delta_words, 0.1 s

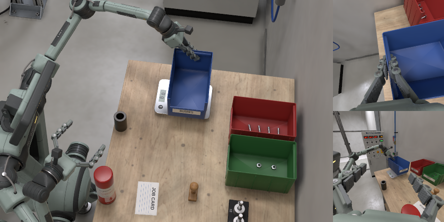R -217 1421 866, 53 7 85, 81 27 -53, 116. L 145 1595 1334, 63 77 -8, -13 0 -99, 2. Camera 1747, 2 83 56, 100 -2 0

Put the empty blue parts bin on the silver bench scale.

R right 0 L down 10 away 1 tipnear 1 close 2
